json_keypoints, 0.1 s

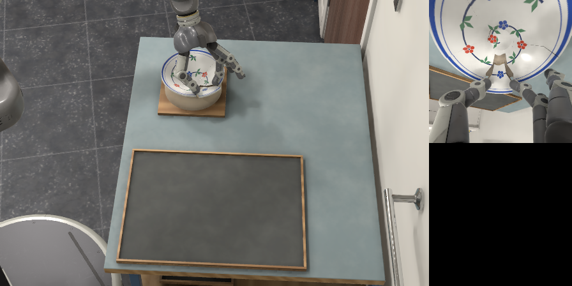R 651 -57 902, -4 -45 -89, 100 -9 0, 38, tips 0 -32 176, 30 98 175, 0 29 178, -30 95 176. Base. Camera -72 -1169 2359, 34 50 -79, 83 -56 0
{"arm": {"points": [655.4, -2.8, 1008.7, 622.3, -54.5, 901.6, 679.8, -59.4, 901.9], "thumb": [0.0, -31.6, 175.8], "index": [30.3, 98.0, 175.3], "middle": [0.0, 29.4, 178.3], "ring": [-30.3, 95.1, 175.9]}, "base": [0.0, 0.0, 0.000]}

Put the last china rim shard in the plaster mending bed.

{"arm": {"points": [657.3, 1.1, 1006.6, 631.7, -51.3, 899.6, 674.3, -55.0, 899.7], "thumb": [0.0, -20.9, 172.8], "index": [30.3, 98.4, 175.1], "middle": [0.0, 13.6, 173.3], "ring": [-30.3, 94.9, 176.0]}, "base": [0.1, 0.0, 0.000]}
